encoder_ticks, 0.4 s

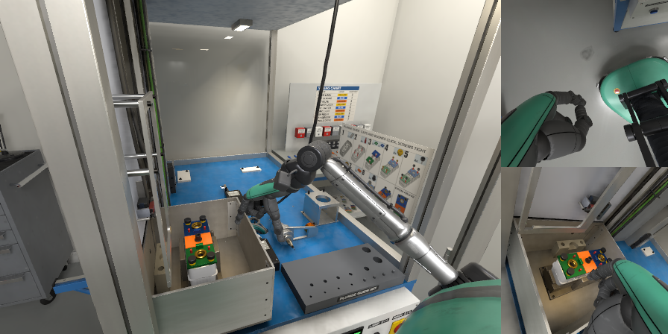R joints 16 58 8 115 72 -86 0, 443 -339 1124, -2 6 -100, 93 37 0, 72, tips 15 -12 123, 15 106 124, 6 43 74, -10 40 66, -22 39 60. L joints 73 60 -74 129 95 -102 85, 250 154 1062, -76 -13 -63, -60 -23 77, 0, tips 33 -78 95, 29 -110 121, 5 -40 64, -10 -37 59, -22 -38 54. Torso joints 364. Base. Head -36 21. Camera 87 -55 1461, 75 -55 -37, -58 -81 1
2225,2710,2143,3352,2867,1070,2050,72,15,-12,123,15,106,124,6,43,74,-10,40,66,-22,39,60,2878,2735,1201,3520,3132,883,3010,0,33,-78,95,29,-110,121,5,-40,64,-10,-37,59,-22,-38,54,364,0,0,2048,1642,2283

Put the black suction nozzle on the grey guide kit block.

2227,2710,2142,3352,2866,1070,2051,72,15,-12,123,15,106,124,6,43,75,-10,40,66,-21,39,60,2878,2734,1201,3519,3132,883,3008,0,33,-78,95,29,-110,121,5,-40,64,-9,-38,60,-22,-38,54,364,4,-95,2145,1642,2283
